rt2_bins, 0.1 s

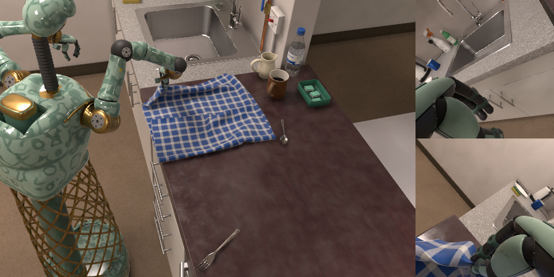R 416 -196 71, 1 6 -100, 63 78 5, 0, tips 11 31 105, 18 36 103, 3 39 106. L 346 192 102, 0 0 -100, -98 17 0, 22, tips 13 -22 105, 18 -57 106, 4 -57 106. Camera -709 -927 1173, 63 30 -72, 48 -88 5

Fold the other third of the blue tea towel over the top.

0 120 119 136 131 126 120 255 128 128 128 128 128 128 128 128 128 128 128 128 128 128 128 184 128 128 128 128 128 128 128 128 128
